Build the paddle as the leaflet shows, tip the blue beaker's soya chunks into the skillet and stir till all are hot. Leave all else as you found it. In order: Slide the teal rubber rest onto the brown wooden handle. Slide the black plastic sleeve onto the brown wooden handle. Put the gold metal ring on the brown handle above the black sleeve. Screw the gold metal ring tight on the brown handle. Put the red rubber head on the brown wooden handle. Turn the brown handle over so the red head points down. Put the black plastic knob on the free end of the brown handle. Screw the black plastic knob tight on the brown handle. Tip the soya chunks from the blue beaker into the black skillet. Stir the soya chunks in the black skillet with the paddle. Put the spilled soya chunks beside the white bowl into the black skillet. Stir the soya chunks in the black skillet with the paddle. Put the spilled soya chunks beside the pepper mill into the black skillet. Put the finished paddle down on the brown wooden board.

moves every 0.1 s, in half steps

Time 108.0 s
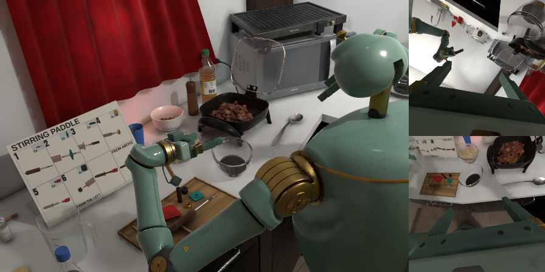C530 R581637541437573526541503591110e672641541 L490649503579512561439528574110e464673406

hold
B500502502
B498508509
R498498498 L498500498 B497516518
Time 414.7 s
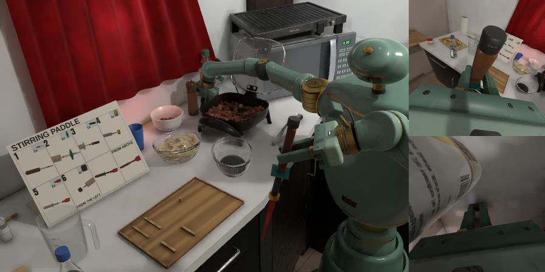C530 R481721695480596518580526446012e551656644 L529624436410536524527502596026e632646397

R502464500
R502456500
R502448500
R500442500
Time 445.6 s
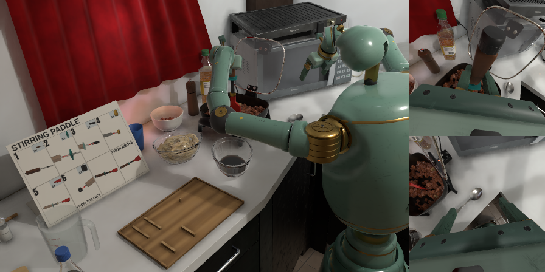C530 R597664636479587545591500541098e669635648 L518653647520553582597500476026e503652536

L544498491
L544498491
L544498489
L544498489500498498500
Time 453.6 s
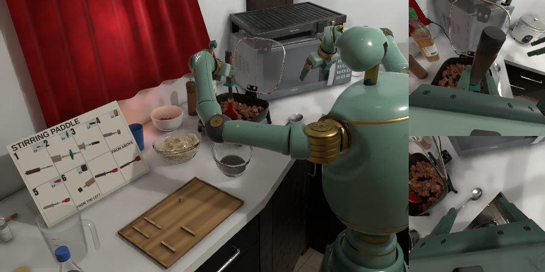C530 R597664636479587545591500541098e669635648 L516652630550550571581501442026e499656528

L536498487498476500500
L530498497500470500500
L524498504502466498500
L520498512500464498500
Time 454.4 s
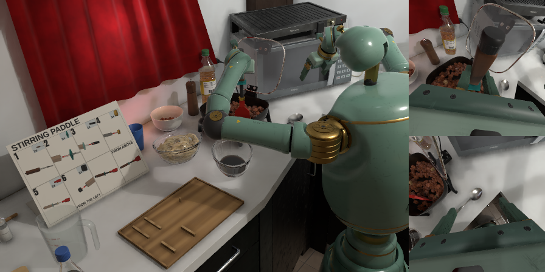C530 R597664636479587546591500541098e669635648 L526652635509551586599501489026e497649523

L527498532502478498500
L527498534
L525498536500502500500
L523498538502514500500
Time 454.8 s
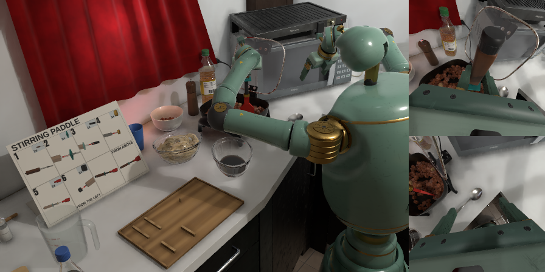C530 R597664636479587546591500541098e669635648 L531652643505551586600501493026e501647531

L523496534502522498500
L514498520502516498500
L508498506
hold
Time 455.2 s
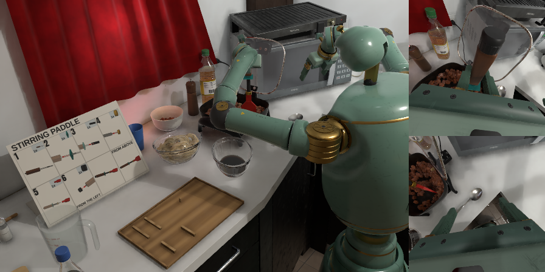C530 R597664636479587546591500541098e669635648 L533652647513551585599501484026e503648535

L502498498504500498500
L500498500
hold
hold
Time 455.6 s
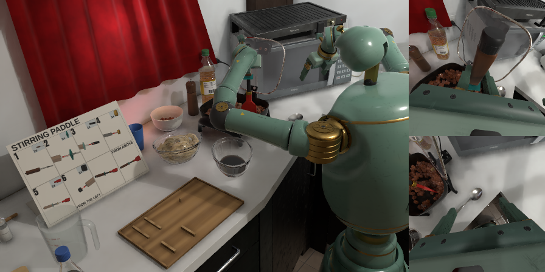C530 R597664636479587545591500541098e669635648 L533652647514550585599500484026e503649535

hold
hold
hold
hold
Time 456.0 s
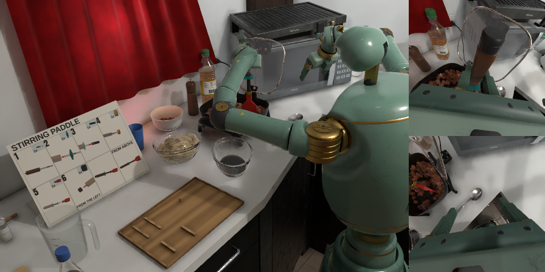C530 R597664636479587546591500541098e669635648 L534652647514550585599500484026e503649535

hold
hold
hold
hold
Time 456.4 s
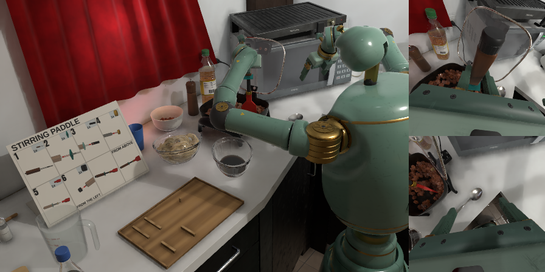C530 R597664636479587546591500541098e669635648 L534652647514550585599500484026e503649535

hold
hold
hold
hold
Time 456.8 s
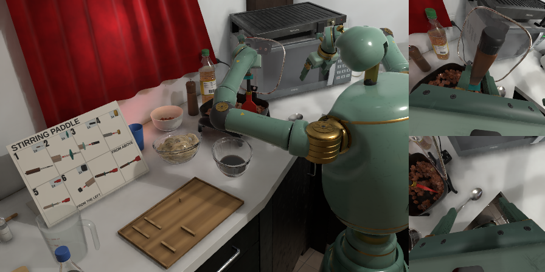C530 R597664636479587546591500541098e669635648 L533652647514550585599500484026e503649535

hold
hold
hold
hold
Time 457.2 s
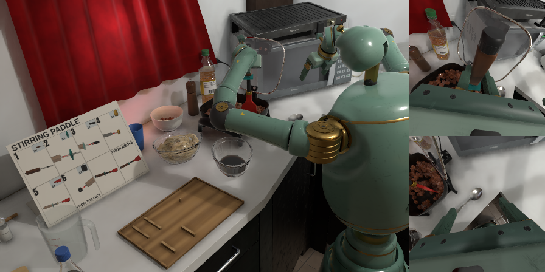C530 R597664636479587546591500541098e669635648 L533652647514550585599500484026e503649535

hold
hold
hold
hold
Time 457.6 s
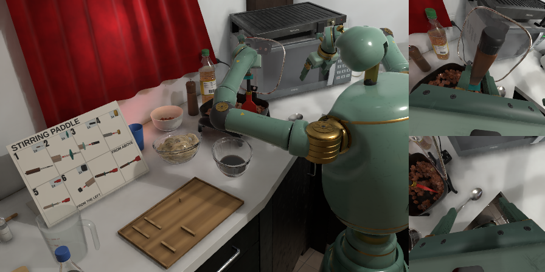C530 R597664636479587546591500541098e669635648 L533652647514550585599500484026e503649535

hold
hold
hold
hold
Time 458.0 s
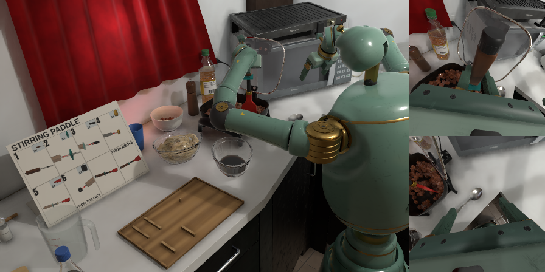C530 R597664636479587546591500541098e669635648 L533652647514550585599500484026e503649535

hold
hold
hold
hold
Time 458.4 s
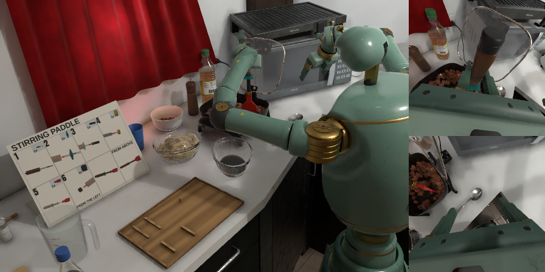C530 R597664636479587546591500541098e669635648 L533652647514550585599500484026e503649535

hold
hold
hold
hold
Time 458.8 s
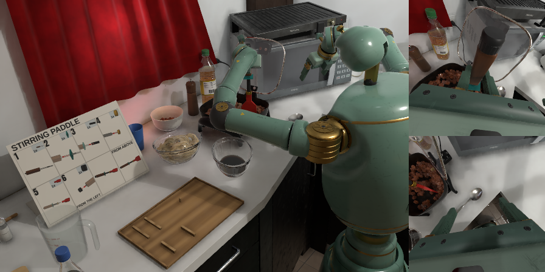C530 R597664636479587546591500541098e669635648 L533652647514550585599500484026e503649535

hold
hold
hold
hold
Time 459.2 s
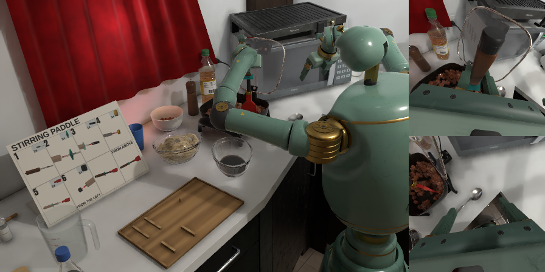C530 R597664636479587546591500541098e669635648 L533652647514550585599500484026e503649535

hold
hold
hold
hold
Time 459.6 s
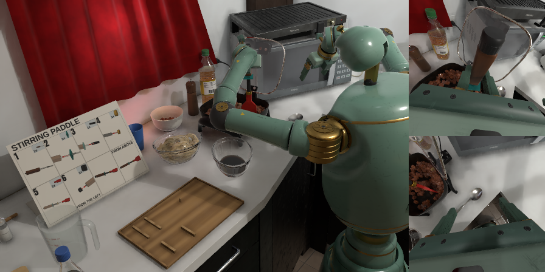C530 R597664636479587546591500541098e669635648 L533652647514550585599500484026e503649535

hold
hold
hold
hold
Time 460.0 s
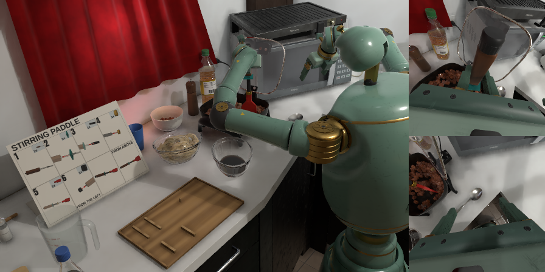C530 R597664636479587546591500541098e669635648 L533652647514550585599500484026e503649535

hold
hold
hold
hold
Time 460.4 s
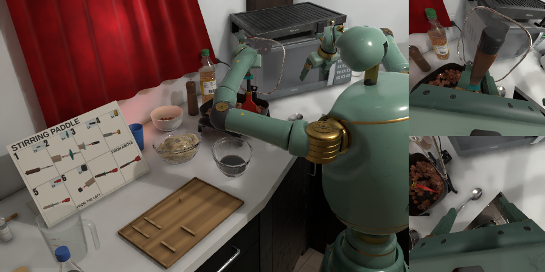C530 R597664636479587546591500541098e669635648 L533652647514550585599500484026e503649535

hold
hold
hold
hold
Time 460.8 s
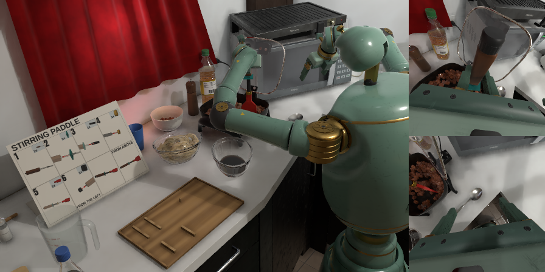C530 R597664636479587546591500541098e669635648 L533652647514550585599500484026e503649535

hold
hold
hold
hold
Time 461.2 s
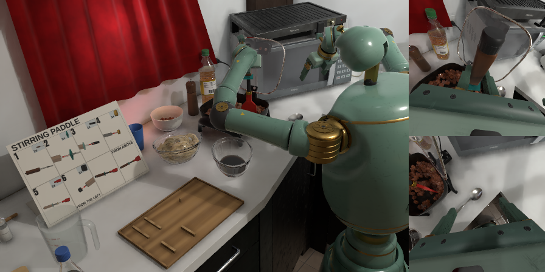C530 R597664636479587546591500541098e669635648 L533652647514550585599500484026e503649535

hold
hold
L508492522502510500500
L515486544500520500500
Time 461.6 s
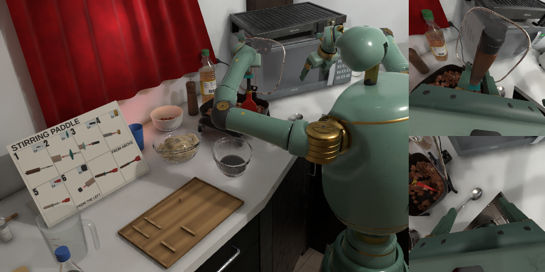C530 R597664635479587546591500541098e669635648 L534651650518550584598501479026e504649537

L517482554502524500500
L515480552504522500500
L507484548504514500500
L497488544504504498500
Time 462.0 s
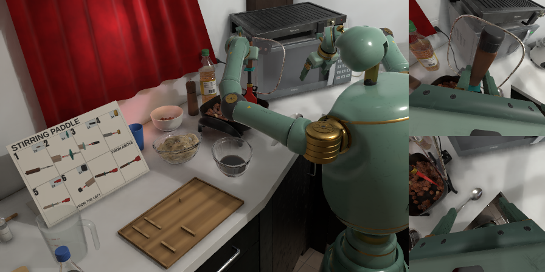C530 R597664636479587546591500541098e669635648 L537648660529551581594500466026e512648548

L479494540504488498500
L461496535504476500500
L455498531504470500500e512478512
L453498531502468500500e516478512
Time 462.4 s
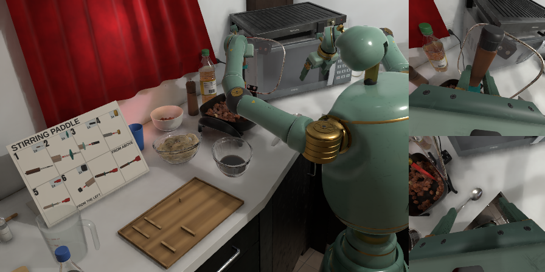C530 R597664636479587546591500541098e669635648 L530648667518551584598500479026e517645553

L455498531502468500500
L455500533502468500500
L453498533502468500500
L455496529502470500500
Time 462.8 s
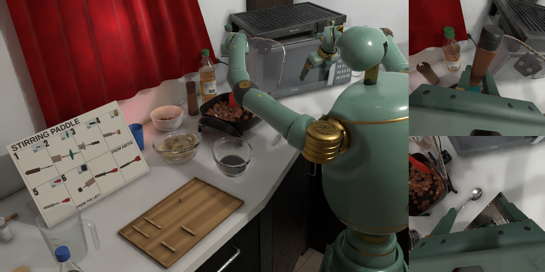C530 R597664636479587546591500541098e669635648 L519648675496551586600500505026e524641558

L458496527502478500500
L464498525502488502500
L474498514502490502500
L484496504504488502500
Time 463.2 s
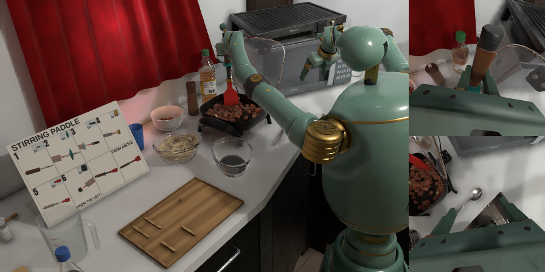C530 R597664636479587546591500541098e669635648 L512648679487551585599500515026e534639564

L486496496504488502500
L482498490502490500500
L472498478502488500500
L465496467502486502500
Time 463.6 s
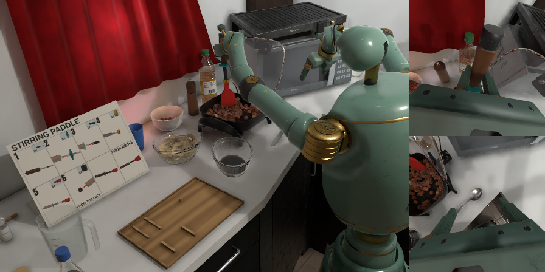C530 R597664636479587545591500541098e669635648 L507648676480550584597499524026e529639561

L461498459502484502500
L463498457500480502500e457486465
L463500457500476500500e465484469
L465498457500474500500
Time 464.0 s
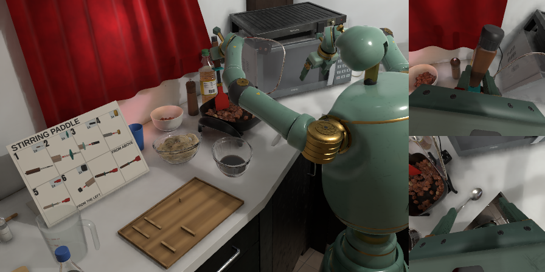C530 R597664636479587545591500541098e669635648 L499648667466550580592500539026e519638553

L465498455500472500500
L467498455500474500500
L473498460
L481498466498500500500
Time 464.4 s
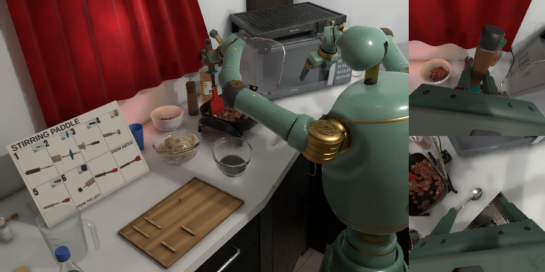C530 R597664636479587545591500541098e669635648 L492648658455549575586500551026e514636547

L491498470498518500500
L502498474500530500500
L504498474500536500500
L506496474500538500500
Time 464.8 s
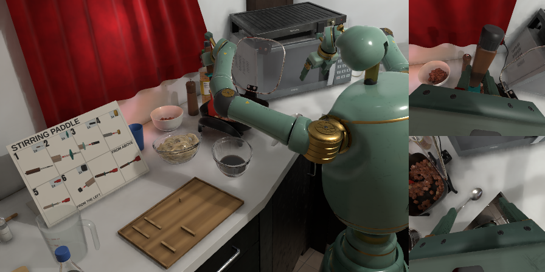C530 R597664636479587545591500541098e669635648 L492648653473550582595500532026e507639539

L506496474500538500500
L506498474500538500500
L506498474500538502500
L506498474500538502500
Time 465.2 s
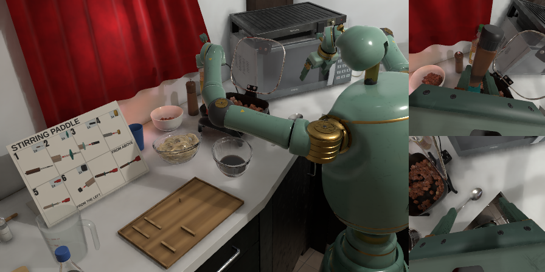C530 R597664636479587545591500541098e669635648 L493648647496550587600500504026e502644532

L508498474500538500500
L508498474500538500500
L508498472500538502500
L509498470500536502500
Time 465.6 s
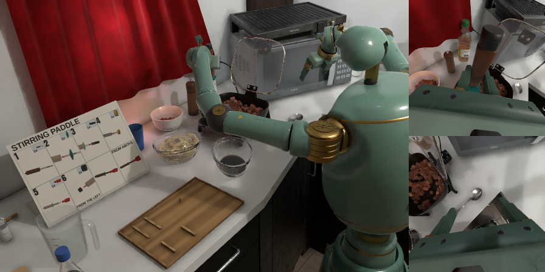C530 R597664636479587545591500541098e669635648 L495648643517549585598500480026e500648530

L513498468500532502500
L519498466500526502500e492496490
L527500462498516502500e486496474
L535500459e483502462
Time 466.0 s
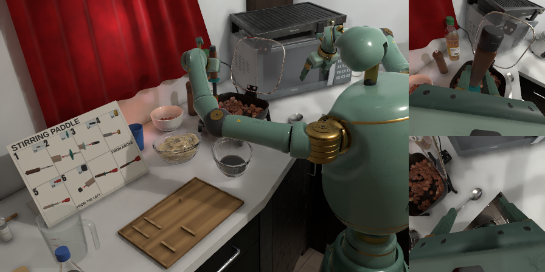C530 R597664636479587545591500541098e669635648 L499648635533548581592501462026e498650527

L539500459e485504460
L539500459496500500500
L539502457
L539504459
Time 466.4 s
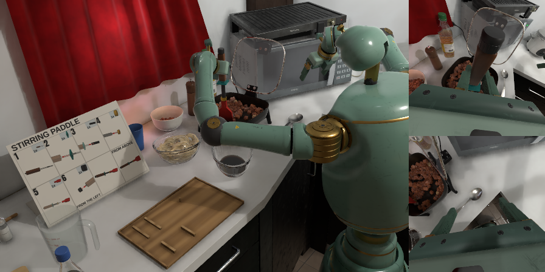C530 R597664636479587545591500541098e669635648 L508648626533548581592501462026e495651517

L539502459
L539500461496498502500
L534500473496486502500
L526500488496472500500
